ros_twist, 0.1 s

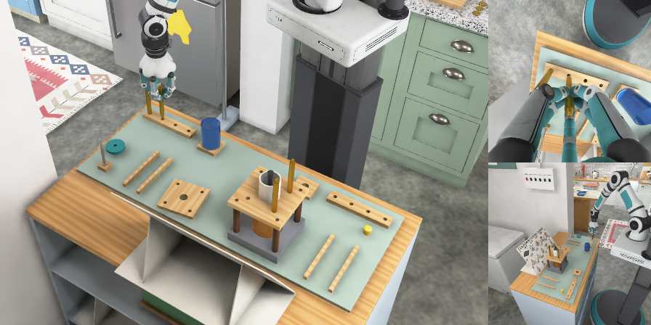R 500 -211 129, 0 0 -100, 38 93 0, 9, tips 0 -13 147, 12 -4 147, 7 10 147, -7 10 147, -12 -4 146. Base. Camera 1360 1018 1333, -50 -50 -71, -72 69 2

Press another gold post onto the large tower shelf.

twist: {linear: {x: -0.001, y: -0.002, z: 0.079}, angular: {x: 0.00, y: 0.00, z: 0.00}}
gripper: {position: 0.000}
thumb: {thumb_x: 0.000, thumb_y: 0.000, thumb_z: 0.000}
index: {index_x: 0.000, index_y: -0.015, index_z: 0.011}
middle: {middle_x: 0.000, middle_y: 0.000, middle_z: 0.000}
ring: {ring_x: 0.000, ring_y: 0.000, ring_z: 0.000}
little: {little_x: 0.000, little_y: 0.000, little_z: 0.000}
cmd_vel: {linear: {x: 0.000, y: 0.000}, angular: {z: 0.00}}
